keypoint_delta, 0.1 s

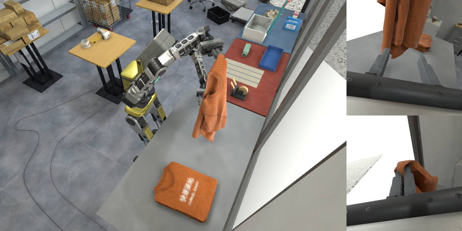R 226 634 819, 33 0 -94, -94 0 -33, 3. L 235 1176 1000, -7 15 -99, -100 -1 7, 57. Base. Camera 1391, 1 80 60, 100 -1 0

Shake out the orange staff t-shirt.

R501500500503500501495500498 L514516474485491508474490496 B500500500
